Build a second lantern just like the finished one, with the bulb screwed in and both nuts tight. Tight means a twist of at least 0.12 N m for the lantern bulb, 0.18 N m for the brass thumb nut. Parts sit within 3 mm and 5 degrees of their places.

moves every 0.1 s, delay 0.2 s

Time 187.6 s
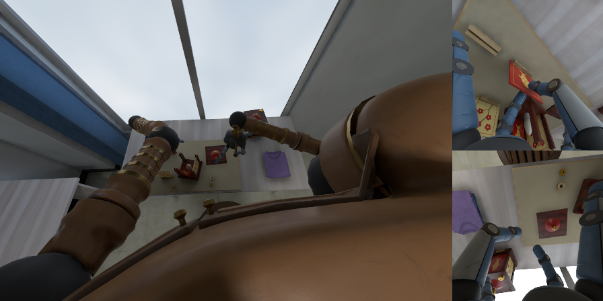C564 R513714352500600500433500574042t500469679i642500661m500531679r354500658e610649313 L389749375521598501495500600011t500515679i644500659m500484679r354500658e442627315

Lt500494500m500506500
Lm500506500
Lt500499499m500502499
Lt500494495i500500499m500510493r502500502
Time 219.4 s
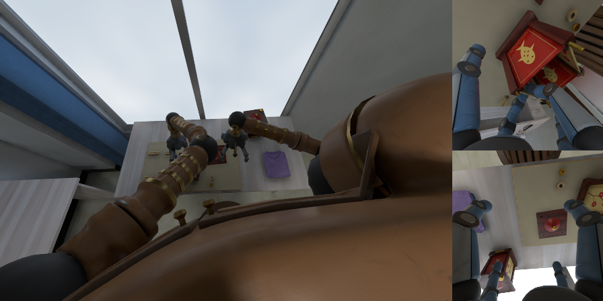C564 R512715352499600499434500575182t500400679i602500679m500602679r398500679e607650313 L421740346493588452598498483000t500509678i618500677m500490679r385500677e479627306

R494503502501504500500t500504500i488500500m500489500r511500500 L499493498t500502499m500498499
R493503502500503500500t500505500i488500500m500489500r511500500 L500488499t500508500i509500495m500492500r490500495
R493503502500503500500t500507500i488500500m500489500r511500500 L500487499t500510501i516500490m500491501r483500491
R494504502500504500500t500508500i488500500m500488500r511500500 L499488499t500508501i517500490m500492501r483500491
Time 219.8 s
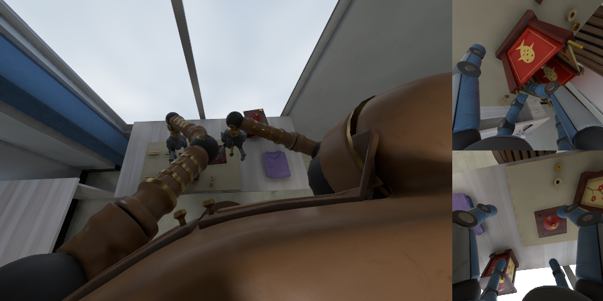C564 R509717354500600500438500579161t500407679i587500679m500588679r411500679e604652313 L421738346494588452598498482004t500511677i618500677m500488678r385500677e481626306

R494504503501504500500t500508500i488500500m500488500r511500500 L499488499i516500489r484500489
R492504503501503500500t500508500i488500500m500488500r511500500 L499487498i514500490r486500490
R492504501500503500500t500509500i488500500m500488500r511500500 L498487498501499500500i510500492r488500491
R493505501500504500500t500509500i488500500m500488500r512500500 L498486497502498500500r492500494
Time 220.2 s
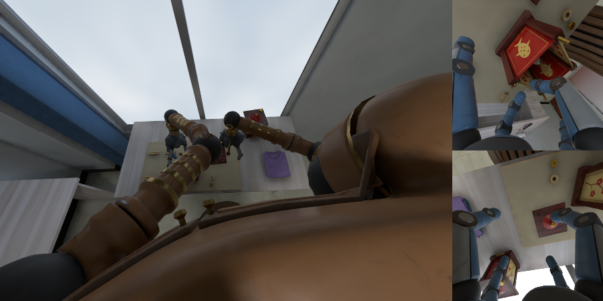C564 R507719355500600500442500582141t500416679i575500679m500576679r422500679e602653313 L421734346494588452598498483021t500520679i635500666m500480679r367500667e483625306

R493505502501504500500t500509500i488500500m500488500r512500500 L498485496503497499500i503500497e507490503
R493504503501503500500t500510500i488500500m500488500r512500500 L499485494505495499500r499500499e509489502
R493504503500503500500t500511500i488500500m500488500r512500500 L498486494506494500500e510490500
R492505502500504500500t500512500i488500500m500488500r513500500 L497486493506493500500e509490500
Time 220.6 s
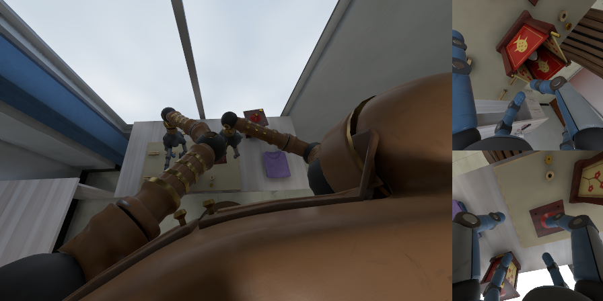C564 R503721357500600500447500585113t500428679i559500679m500561679r437500679e597656314 L421727345496590456599497486022t500520679i645500658m500479679r355500658e489620306

R492505502501504500500t500512500i488500500m500488500r513500500 L497487492506492500500e509491500
R492505502501503500500t500512500i488500500m500488500r513500500 L496488492506492500500e508491500
R493506502500503500500t500512500i488500500m500487500r513500500 L495491491506491500500
R494506502500504500500t500512500i488500500m500487500r513500500 L495493491506490501500
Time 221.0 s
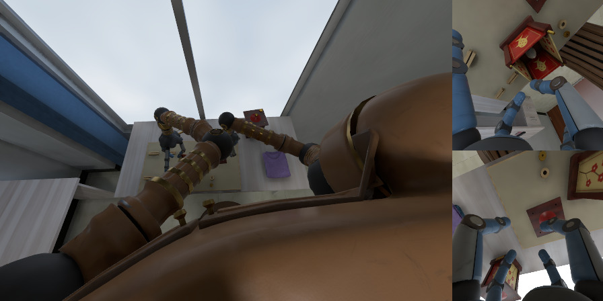C564 R500724359500600500452500588084t500443679i545500679m500547679r452500679e593658314 L420721343501594465600498497022t500520679i646500657m500479679r354500658e494616305

R494506503501504500500t500512500i494500500m500488500r512500500 L495494490506489501500
R494506503501503500500t500512500i494500500m500494500r507500500 L496495487505487501500
R493506502501503500500t500513500i496500500m500496500r505500500 L495497485505486501500
R492506501500503501500t500501500i497500499m500496499r504500499 L494498485505485501500
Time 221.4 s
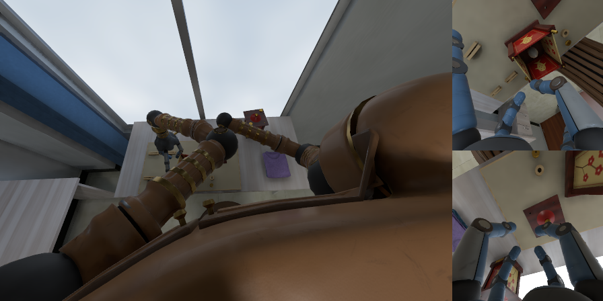C564 R498727361500600500457500590055t500458679i534500679m500532679r467500680e590659314 L418719340505597475599499513022t500520679i646500657m500479679r354500658e497613304

R492506501500504501500t500503498i492500497m500492497r508500497 L493497484505484501500
R493506502501504500500t500504500i499500500m500500499r501500500 L493497483504483502500e502492503
R493507502501503500500t500505499i497500499m500498499r502500499 L494498483504483502500
R493508502500503500500t500505499i495500498m500496498r505500498 L494499484504484502500
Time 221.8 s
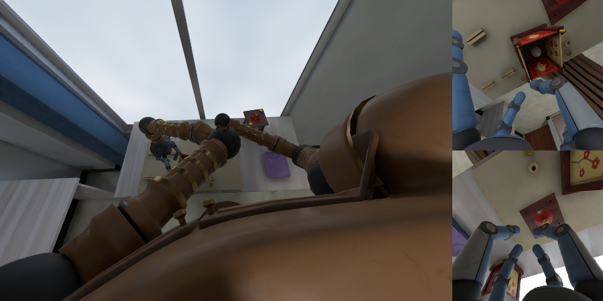C564 R495730362499600499462500593042t500465678i528500678m500526678r473500678e586661313 L416718333508598484593499537022t500520679i646500657m500479679r354500658e499611305

R493508502500504500500t500501500i502500500m500502501r498500500 L493498485503484502500
R493507502501504500500i501500500m500501500r499500500 L493498484503484503500
R493507502501503500500t500503499i498500499m500498499r502500499 L495498483502483503500
R493508502500503500500t500501500i503500501m500503501r497500501 L497499483502483502500
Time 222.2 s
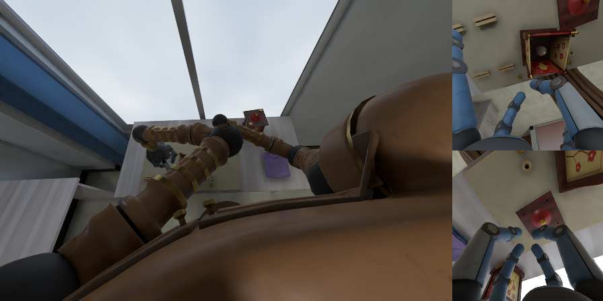C564 R492734364500600499467500595037t500470678i526500677m500526677r474500677e582662313 L413717327507599491581499559022t500520679i646500657m500479679r354500658e500608305

R494507503500504500500t500500501 L495499485502484502500
R493508503501504500500i504500502 L494499484502484503500
R493509502501503500500 L493499484502483503500
R493509502501503500500 L494499484501484502500
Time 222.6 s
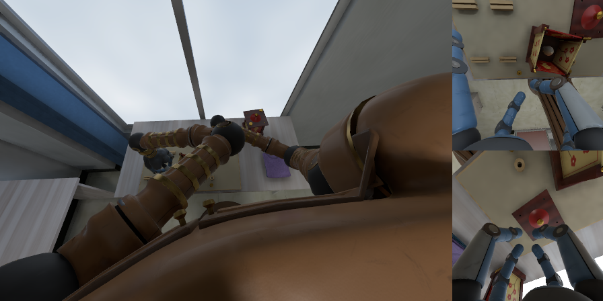C564 R489738365500600499472501596039t500470679i529500678m500529678r472500678e578663314 L411717321505600496563499578022t500520679i646500657m500479679r354500658e502606305

R493509502501504501500 L495500485500485502500
R493509502500504501500 L496501486500486501500
R492509502500503500500 L496502487501486501500
R492509502501503500500 L495503487501487501500
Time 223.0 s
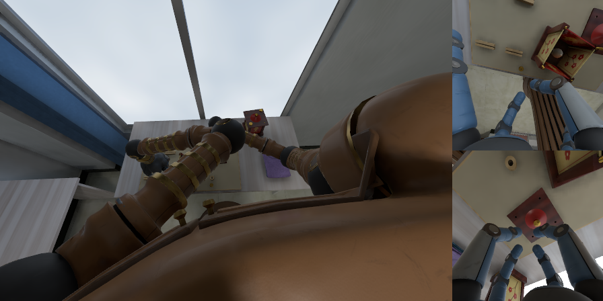C564 R486742367499600500478500598040t500470679i530500679m500530678r471500678e575664313 L409717315502600499542500591022t500520679i646500657m500479679r354500658e501604306

R493509502501504500500 L495505487500488501500
R494509502501504500500 L495505488500489501500
R494510501500503500500 L495505490500489501500
R493510502500503500500 L496505491500490501500
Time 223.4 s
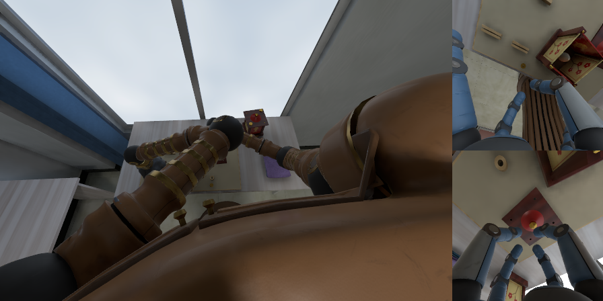C564 R483746368500600500482500598040t500470679i530500679m500530678r471500679e572665314 L407718310501600500525500597022t500520679i646500657m500479679r354500658e500603308

R493510502501504500500e492499506 L496505492500491500500
R495508501501503500500 L496505493500492500500
R497504500 L498503496
hold
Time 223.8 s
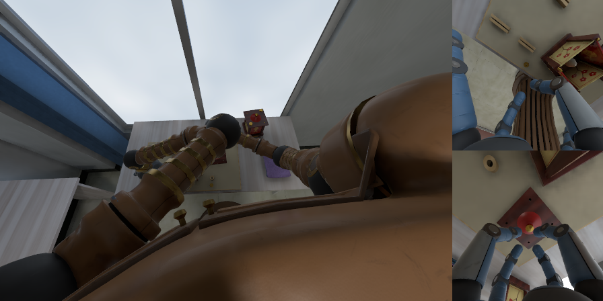C564 R481751370500600500488500599040t500470679i530500679m500530678r471500679e568665315 L405721307500600500510500600022t500520679i646500657m500479679r354500658e497603310

hold
hold
hold
hold
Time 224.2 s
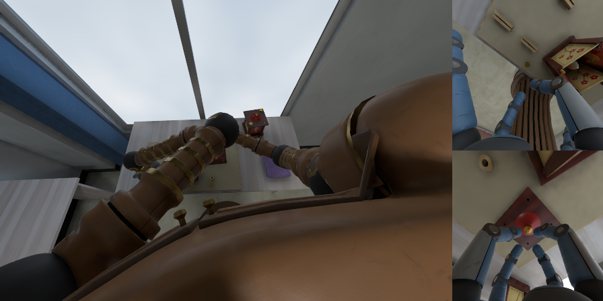C564 R480752370500600500489500599040t500470679i530500679m500530678r471500679e567665315 L405721306500600500506500600022t500520679i646500657m500479679r354500658e497603310

R499499499
hold
R499499499
hold
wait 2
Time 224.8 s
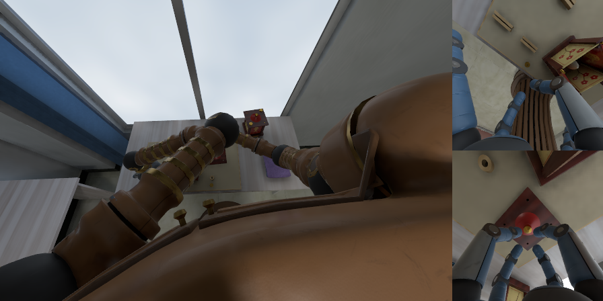C564 R480752370500600500489500599040t500470679i530500679m500530678r471500679e567665316 L405721306500600500506500600022t500520679i646500657m500479679r354500658e497603310

Lt500509504i497500503m500491503r503500503
Lt500535509i487500510m500465508r513500510
Lt500560507i474500517m500434506r526500517
Lt500570499i468500518m500424498r531500518
Lt500554493i476500512m500441492r524500512
Lt500534492
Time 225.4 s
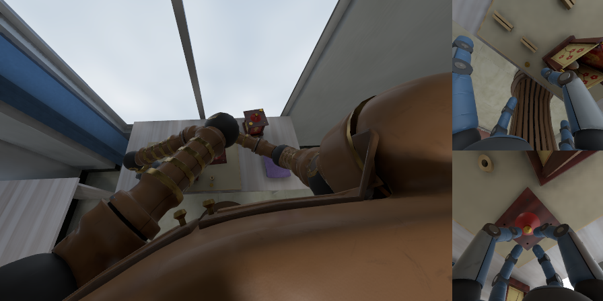C564 R480752370500600500489500599040t500470679i530500679m500530678r471500679e567665316 L405721306500600500506500600111t500565688i629500670m500435688r372500670e497603310

Li495500502
hold
Lt500502499
Lt500487500i495500501m500504500r505500500
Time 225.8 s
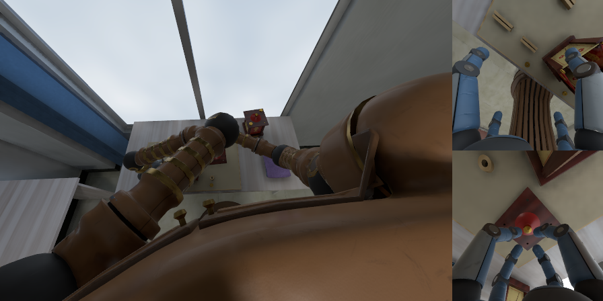C564 R480752370500600500489500599040t500470679i530500679m500530678r471500679e567665316 L405721306500600500506500600195t500610680i611500678m500391679r390500679e497603310

L500502499i489500501m500510500r511500500
L500503499i488500501m500511500r511500500
R500500499 L499503499t500494499i489500499m500511499r511500499
R501501499 L499504499t500495499i490500499m500510499r511500499
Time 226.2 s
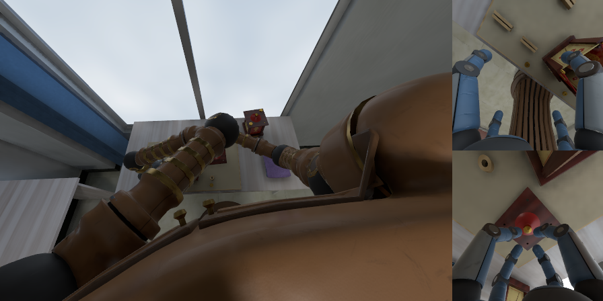C564 R480752370500600500489500599040t500470679i530500679m500530678r471500679e567665316 L405722306500600500506500600179t500598680i601500680m500400679r400500679e497603310

L500506498t500495500i490500500m500511500r511500500
R500501499 L500507497t500495500i488500500m500512500r512500500
L500507498t500493500i488500500m500513500r513500500
R499501499 L500507498t500492500i489500500m500512500r512500500
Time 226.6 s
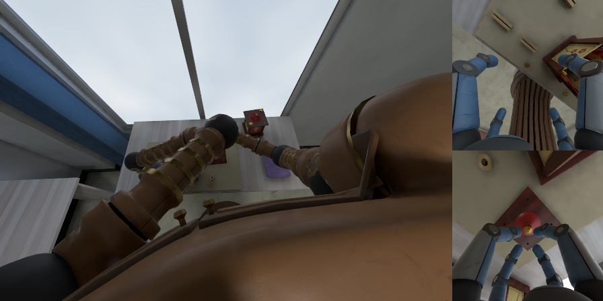C564 R480753370500600500489500599040t500470679i530500679m500530678r471500679e567665315 L405725306500600500506500600160t500592679i588500679m500413679r413500679e496605309

L500507498t500492500i488500500m500512500r512500500
R499501498 L500507499t500492500i488500500m500512500r512500500
L500507500t500492500i488500500m500512500r512500500
R500501499 L500508500t500491500i488500500m500512500r512500500
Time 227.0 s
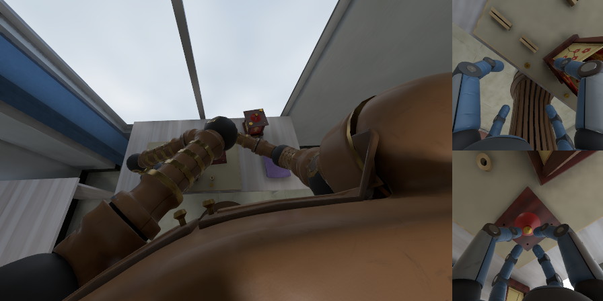C564 R480754370500600500489500599040t500470679i530500679m500530678r471500679e567665316 L405728306500600500506500600138t500583679i576500679m500425679r426500679e496606309

R500502499 L500508499t500490500i488500500m500512500r512500500
R499502499 L499508498t500490500i488500500m500512500r512500500
R499502499 L499509498t500489500i488500500m500512500r512500500
R500501499 L500510498t500488500i488500500m500512500r512500500
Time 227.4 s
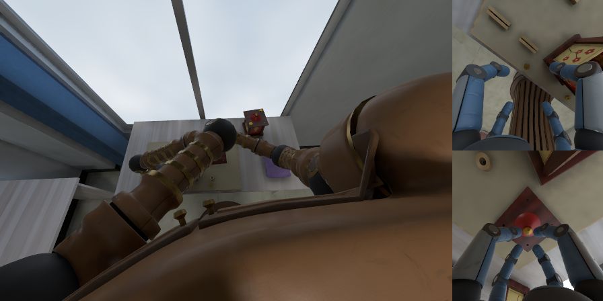C564 R480755370500600500489500599040t500470679i530500679m500530678r471500679e566665315 L405731306500600500506500600113t500572679i561500679m500440679r440500679e495608309

R500501498 L500510499t500488500i487500500m500512500r512500500
R500502498 L499510499t500488500i487500500m500512500r512500500
R500502498 L499509499t500487500i487500500m500512500r512500500
R499502499 L500509499t500487500i487500500m500512500r512500500
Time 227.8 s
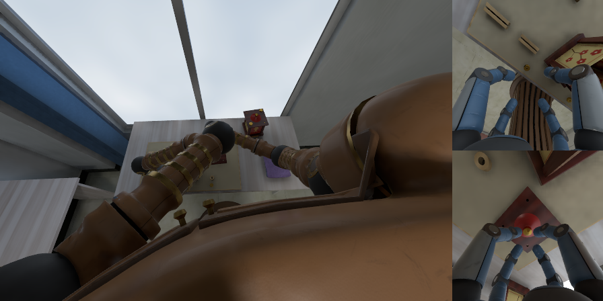C564 R480756370500600500489500599040t500470679i530500679m500530678r471500679e566665315 L405736306500600500506500600081t500556679i545500679m500455679r456500679e494611308

R500502499 L499510499t500487500i487500500m500512500r512500500
R500503499 L498510499t500487500i494500500m500506500r505500500
R500503499 L499510499t500487500i495500500m500505500r505500500
R499503499 L500511499t500498499i496500499m500503499r503500499
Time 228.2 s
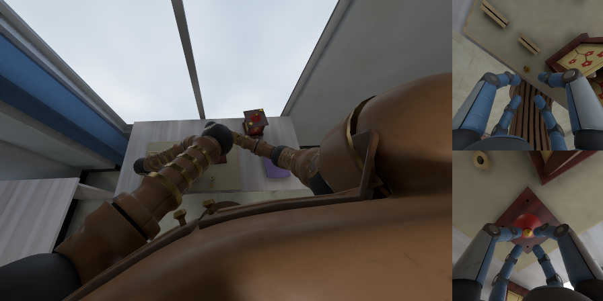C564 R480757370500600500489500599040t500470679i530500679m500530678r471500679e566665315 L405741306500600500506500600051t500539679i531500679m500468679r468500679e492614307

R499502499 L500511498t500496497i489500496m500511496r511500496
R499502498 L500511498t500496500i499500500m500501500r501500500
R500502498 L500511499t500494499i494500498m500506498r505500498
R500503499 L500511499t500490497i489500495m500510495r510500495
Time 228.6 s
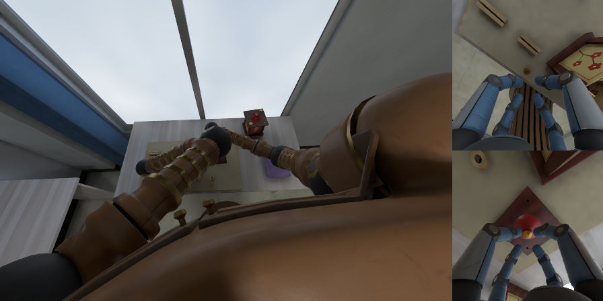C564 R480759370500600500489500599040t500470679i530500679m500530678r471500679e565665315 L405745306500600500506500600040t500533677i525500678m500474677r474500677e491616307

R500503499 L499511498t500499501i504500501m500497501r497500501
R500503499 L499511498
R500502499 L500511498i510500504
R500502499 L500510497
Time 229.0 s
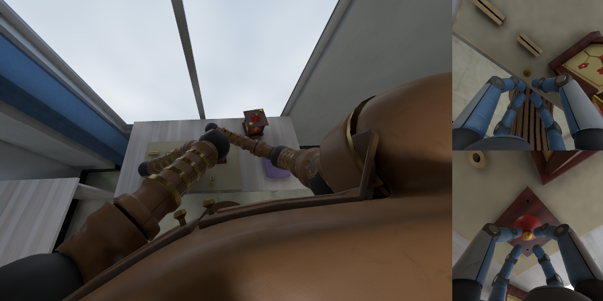C564 R480760370500600500489500599040t500470679i530500679m500530678r471500679e565665315 L405751306500600500506500600029t500527677i522500676m500478676r478500676e490619306

R500503499 L499510498
R499503499 L498510499
R499502499 L499509499
R500502500 L499509499
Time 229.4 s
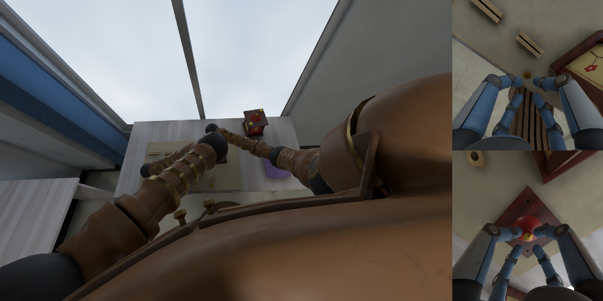C564 R480762370500600500489500599040t500470679i530500679m500530678r471500679e564666315 L405756306500600500506500600038t500529679i528500679m500472679r471500678e488623305

R500502500 L499509499
R500502499 L499509499
R500501498 L500509499
R500501498 L499509499
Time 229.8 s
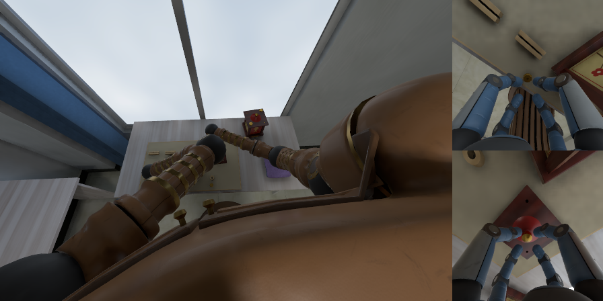C564 R480763370500600500489500599040t500470679i530500679m500530678r471500679e564665315 L405760306500600500506500600038t500529679i529500679m500472679r471500678e486625304

R500502498 L500510499
R499502498 L500510499
R499501499 L500509499
R500501499 L501508499
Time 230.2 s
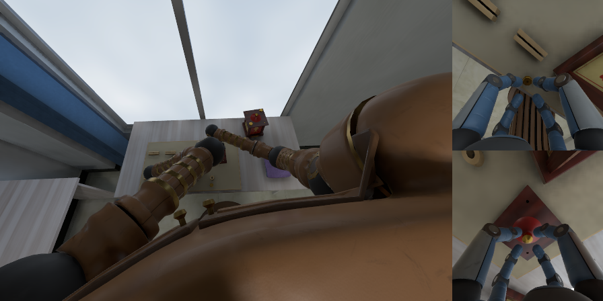C564 R480765370500600500489500599040t500470679i530500679m500530678r471500679e563666315 L405764306500600500506500600038t500529679i529500679m500472679r471500678e485627304

R500501499 L501507498
R499501499 L500507499
R499501499 L500506499
R499501499 L500505499
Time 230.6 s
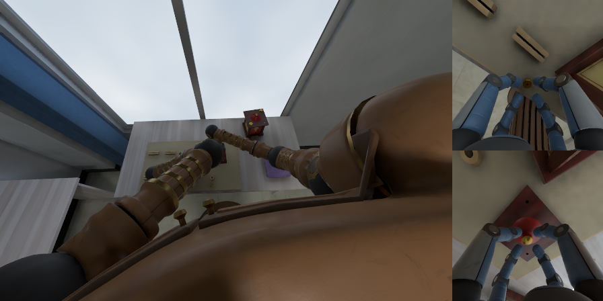C564 R480765370500600500489500599040t500470679i530500679m500530678r471500679e563666315 L405768306500600500506500600038t500529679i529500679m500472679r471500678e484629303

R500501499 L500505499
R501501498 L499505499
L499505499
R500500499 L499504499
